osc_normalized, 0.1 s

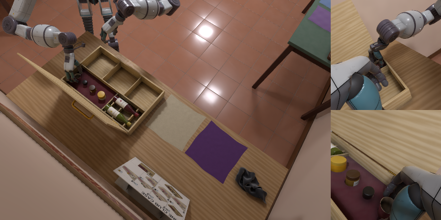R 673 -134 881, 18 16 -97, 89 -44 9, 56, tips 21 20 153, 30 97 155, 6 96 155. L 472 119 1021, -14 -10 -98, -57 82 0, 59, tips 21 -18 153, 30 -98 154, 5 -98 155. Base. Camera 1560 218 2197, -38 14 -91, 18 98 8

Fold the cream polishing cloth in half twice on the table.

[0.006, -0.001, 0.044, 0.000, 0.000, 0.000, 0.05, 0.000, 0.000, 0.000, 0.000, 0.000, 0.000, 0.000, 0.000, 0.000, 0.013, 0.029, 0.000, 0.000, 0.000, 0.028, 0.00, 0.000, 0.000, 0.000, 0.000, 0.000, 0.000, 0.000, 0.000, 0.000, 0.000, 0.000, 0.000]
